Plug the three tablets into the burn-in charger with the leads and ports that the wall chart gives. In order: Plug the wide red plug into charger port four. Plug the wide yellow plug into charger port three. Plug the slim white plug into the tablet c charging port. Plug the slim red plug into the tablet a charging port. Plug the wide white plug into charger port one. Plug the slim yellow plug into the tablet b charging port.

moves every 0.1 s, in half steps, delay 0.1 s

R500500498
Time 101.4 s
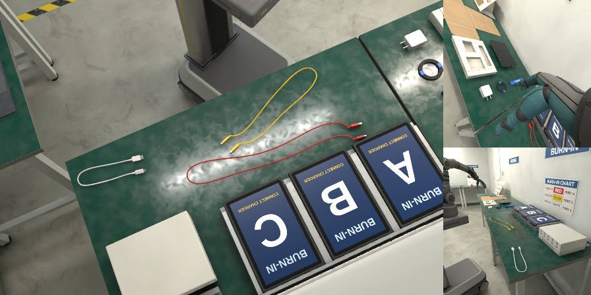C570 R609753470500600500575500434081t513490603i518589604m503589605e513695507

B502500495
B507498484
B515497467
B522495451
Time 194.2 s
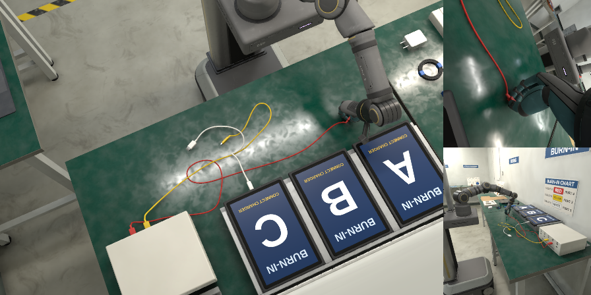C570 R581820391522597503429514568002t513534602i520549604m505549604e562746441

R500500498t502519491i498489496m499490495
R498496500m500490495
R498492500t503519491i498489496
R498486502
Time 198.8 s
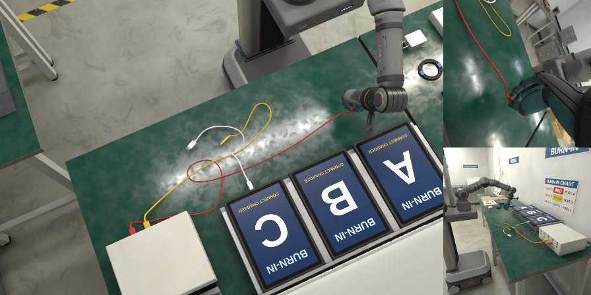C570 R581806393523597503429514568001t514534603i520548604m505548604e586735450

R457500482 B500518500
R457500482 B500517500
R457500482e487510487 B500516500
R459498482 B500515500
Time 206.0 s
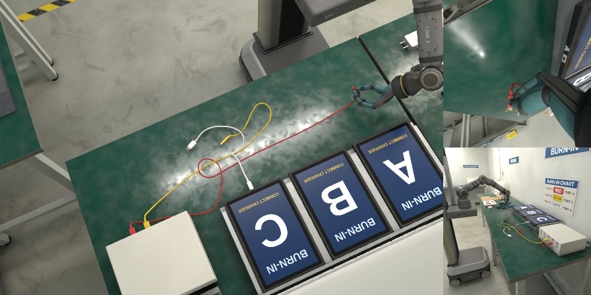C570 R586805405417525549484574435000t515536602i514549605m505545604e608731462

R519508489532454506500
R519508487532454508500
R517508487532454508500t496520489
R519510487532454508500
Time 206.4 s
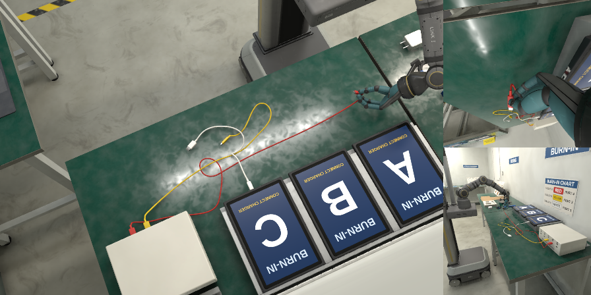C570 R588806403406516532496584445000t514536602i515549605m505545604e609733463

R517508485532454508500
R517508485534454508500
R517508485534454510500
R517508483533454512500t498519490i501482491m500490494
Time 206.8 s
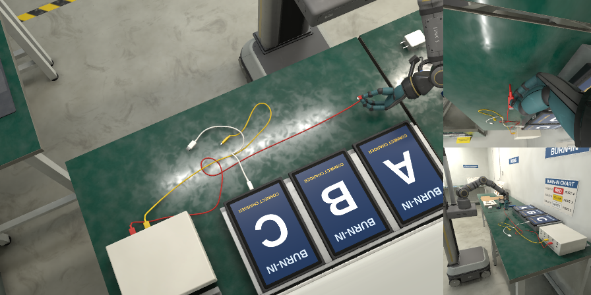C570 R591807400401508511503592460000t512536602i515549605m505546604e610734463

R517508483531454512500
R517508483531454512500
R515508483531454512500t509519490i496490496m499489494
R515510483531454514500t510516492i497497499
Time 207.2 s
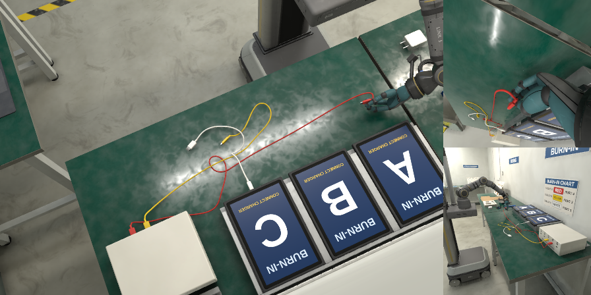C570 R593808397401502488505597477000t506544598i520537600m507547604e611735463

R513508485531456514500m497487493
R513508483531456514500i498494498m496486493
R513508485531456516500i499493497
R513508483529456516500
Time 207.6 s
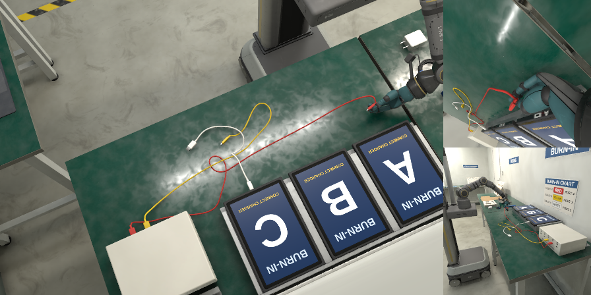C570 R596809394406499466501600493000t505544598i519539602m504548605e611735464

R515514477525462513500t510513494i499495497
R520518469519470511500t509506498i499499500m501489495
R518518471514482507500t508501501i499503501m502492496
R511512479i499502501
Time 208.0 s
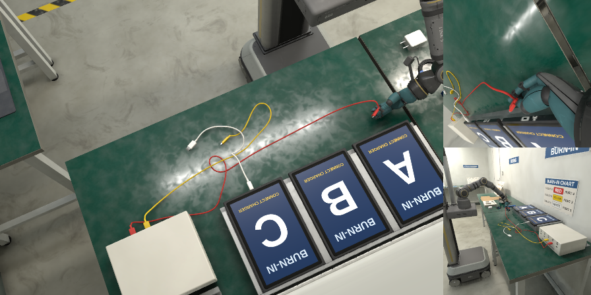C570 R598811390413498450495600505000t506544599i519540603m504548606e612738463

Rt508505499i499499499m501490495
R500502496500498500500t505508497i499497499m500489495
Rt505510495i499496498m499488494
Rt506513494i499495498m498486493
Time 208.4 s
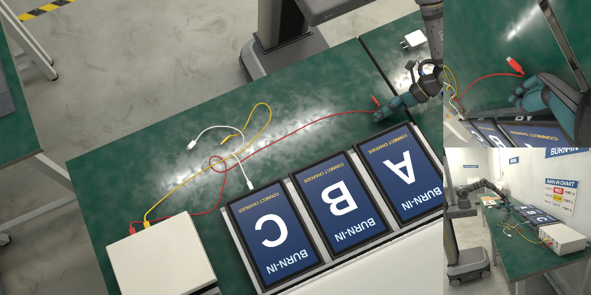C570 R599812388414498448494600506000t510543600i518539603m506548606e612739462

Rt506515492i499493497m498485492
R498498500500500498500t506516491m500484491
R500494504507504488500t503507496i499499499m502493495
R499486510511508475500t500488503i499509501m501508501
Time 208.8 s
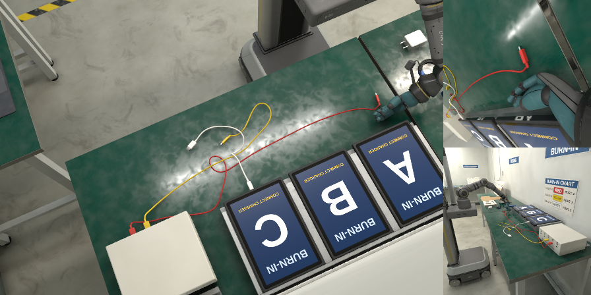C570 R599812388414499448495600506000t514549598i520538602m504537600e611738462

R501480514516512461500t499475506i500519503m501520505
R503476516519514453500t500474506i501516502m500519505
R503474518519514451500t499473507i501514503m501519506
R503474520521516451500i501513503m501519508
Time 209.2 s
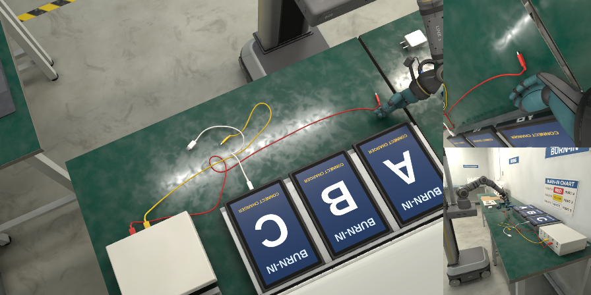C570 R600810391413521455516598514003t514535601i520552604m504549602e605730461

R503474522521516449500i500506501m501509503
R503474524521516449500
R503476526521516449500
R503476526521514449500
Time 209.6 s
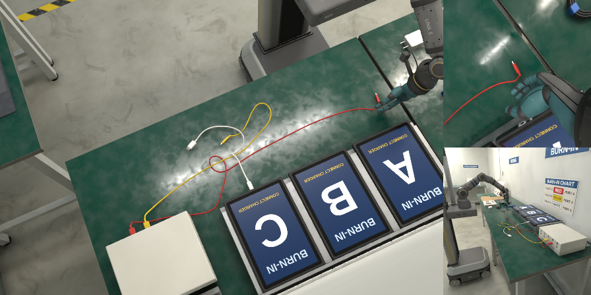C570 R600807395419547465542588522024t513521604i520558605m505558605e596721461

R501478526521516449500
R501480526521516449500
R499484526521516451500
R501488528521516451500
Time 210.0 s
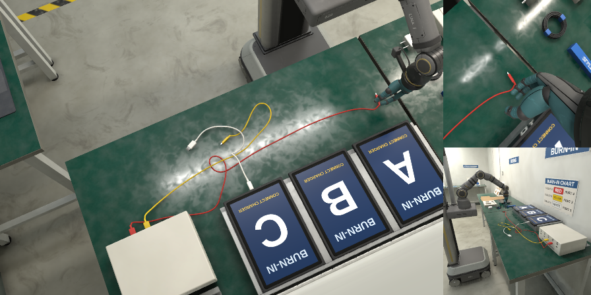C570 R601805399432569477564572526024t513521604i520558605m505558605e587716462

R499492528521516451500
R499494528521516449500
R499498526521516449500e448490499
R499502526521516449500
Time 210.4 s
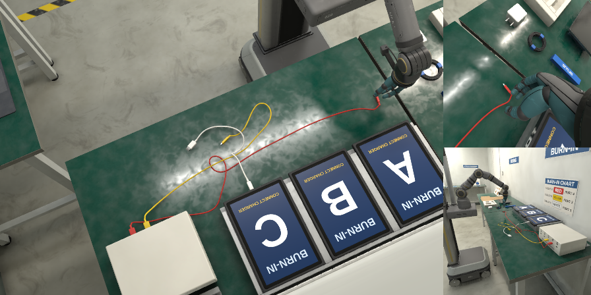C570 R602804404450586490582551527024t513521604i520558605m505558605e578713462

R499508524521514449500
R497514522521514449500
R497518520521514449500
R497524518521516449500
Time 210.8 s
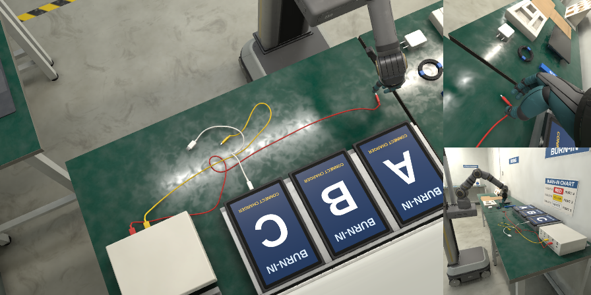C570 R602806408474596502594525524024t513521604i520558605m505558605e570713460

R497536514518514455500
R495544512516512463500
R498540508509508474500
R498526504
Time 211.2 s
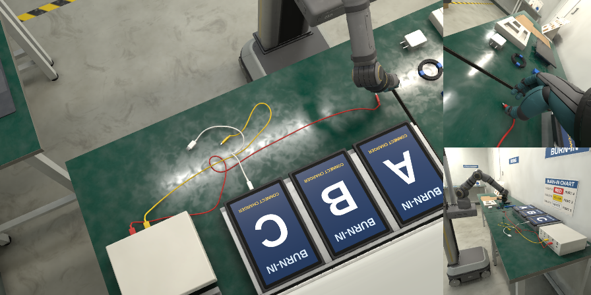C570 R602812410495599512598503519024t513521604i520558605m505558605e563718456

R498512502502502494500
hold
hold
hold
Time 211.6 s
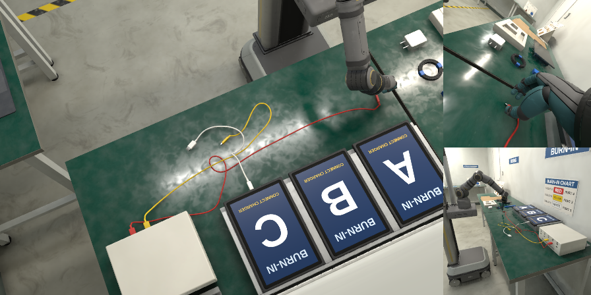C570 R602814410497599513598500518024t513521604i520558605m505558605e562719456

R490500491502500500500
R485500485i500499500
R483500483
R489498487502500500500
hold
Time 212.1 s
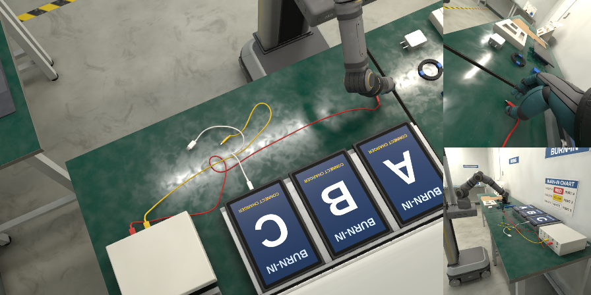C570 R600814409497599513598500518024t513521604i520557605m505558605e561721455

hold
R500500500
hold
R502502500t500502500i500499500m500498500
R514512493t501505499i499497499m500497499
R525524487498498500500t500501500i500499500m500498500
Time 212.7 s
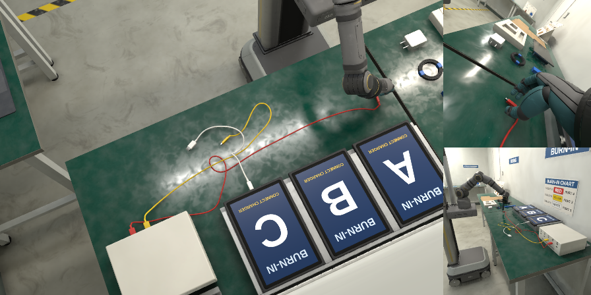C570 R600814408497599514598500518023t513522604i520557605m505557605e562721454

R525532485t501506499i499497500m500497499
R517534491t501512497i499494499m500494498
R508530494t500502500i500497500m500497500
R502524498t500502500m500498500
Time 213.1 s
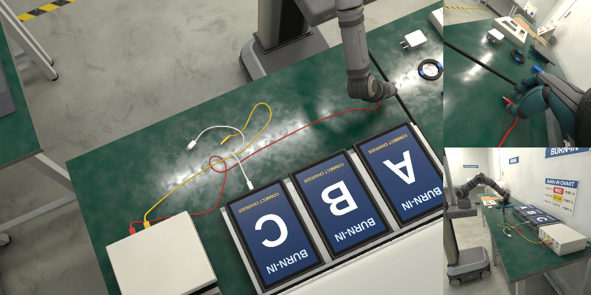C570 R603818406497599513598500519010t514530603i519552605m505552604e563725451

R500518498t500508498i500495499m500495499
R500512500t500497501i500501500m500501500
Rt500506498i499496499m500496499
Rt499494502i500503501m500503502
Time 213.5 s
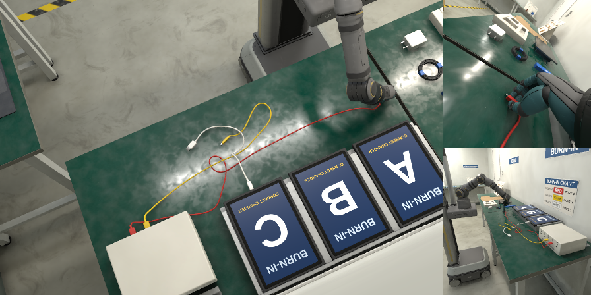C570 R604821406497599513598500519006t513531603i520550604m505550603e563726451

hold
Rt500501500i501500500m500501501
Rt501513496i499493498m500496499
Rt503522491i498488496m500492497
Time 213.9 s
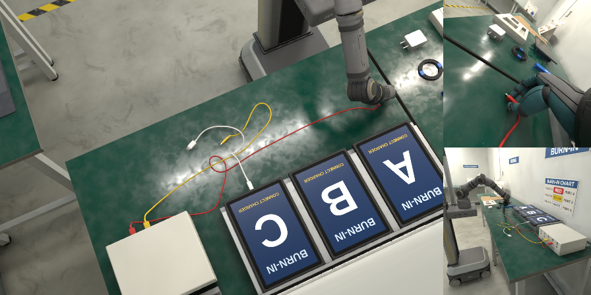C570 R604821406497599513598500519008t513530603i520551605m505549604e563726451

Rt503521490i498489496m499491496
Rt502519491m499490496
R498500500i499489496
R498496500
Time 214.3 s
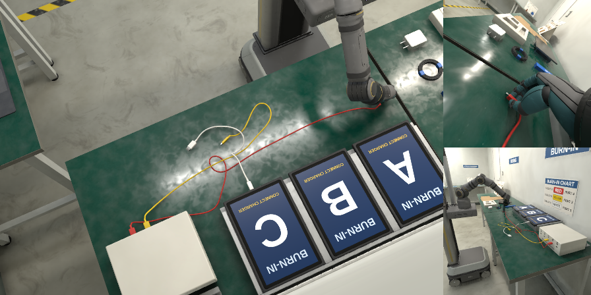C570 R604821406497599513598500519001t513535602i519549604m505548603e563726451

R498490500
R498484500
R500472500t501512495i498493497m500493497
R500462500
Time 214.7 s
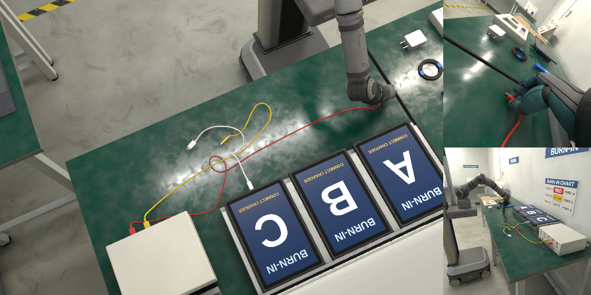C570 R604819406497599513598500519001t513534603i520548605m505548604e563725451

R500446500
R500436500
R500446500
hold
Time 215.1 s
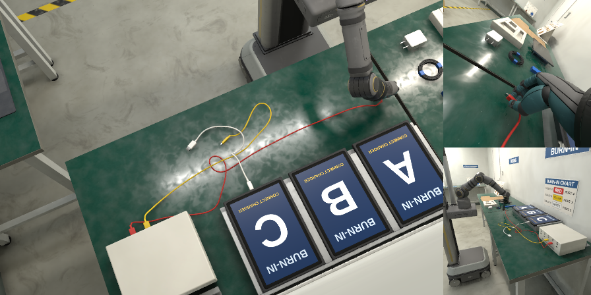C570 R604812406497599513598500519002t513534603i519549604m505548604e563721454

hold
hold
R500498500
hold
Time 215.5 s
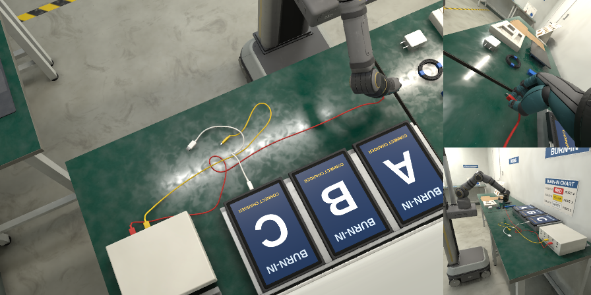C570 R604809406497599513598500519002t513534603i519549604m505548604e563720455

R500498500500502500500m499493496
R498494498500516500500t501514494m499492496
R496490496500530500500t501515494i499491497m499491496
R494488496500544500500
R494490496500550500500
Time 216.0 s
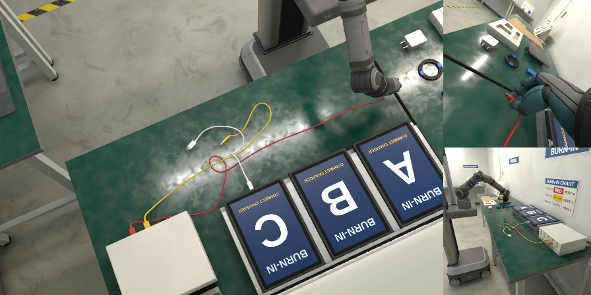C570 R604808406498599513599500511002t513534603i520549605m505547604e562718457

R492492496500554500500
R492492496500554500500
R492494496500554500500
R490494493500554500500
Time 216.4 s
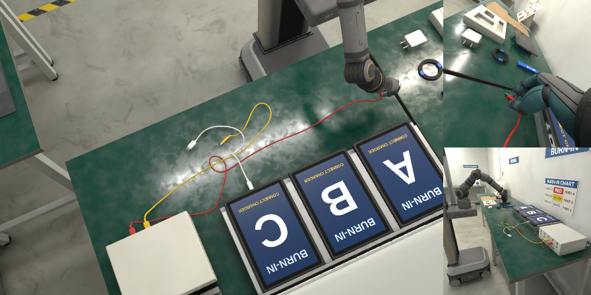C570 R603807406502599513599500484002t513533603i520548605m504547604e561713461

R490496493500556500500
R490496493500556500500
R490498493500556500500
R490498493500554500500
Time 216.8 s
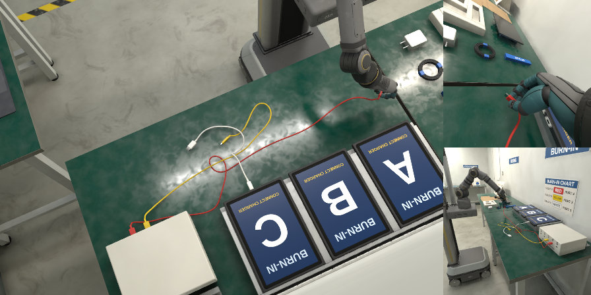C570 R602807405505599512590500457002t513533603i520548605m504547604e561709466

R490500493500554500500
R490500493500554500500
R490500493500556500500
R490502493500556500500
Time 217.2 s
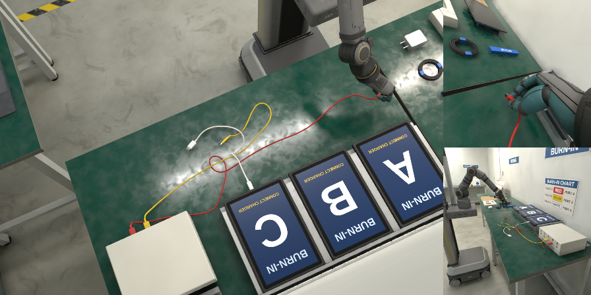C570 R600807404509599511575500434002t513533603i520548605m504547604e561707469

R488502493500556500500
R490502493500554500500
R490504493500554500500
R490506493500554500500
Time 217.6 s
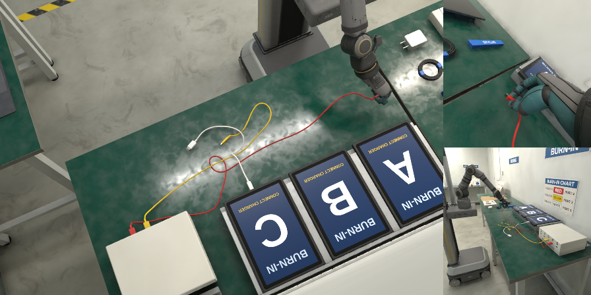C570 R599807402512599508553500415002t513533603i520548605m504547604e561705472

R490508495502554500500e446510497
R490508495502554500500e426520492
R490504495502554500500e431522488
R490502493500556500500t501517493m500491495
